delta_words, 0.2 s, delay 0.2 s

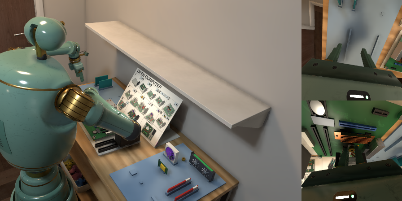R -175 900 1218, 26 88 40, -84 0 54, 19. L -365 817 1505, 16 98 12, 58 0 -81, 60. Base. Camera 964, 6 53 85, 99 -11 0

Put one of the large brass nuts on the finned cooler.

R left 2 down 3 cw 2 close 18 L right 0 B500500500
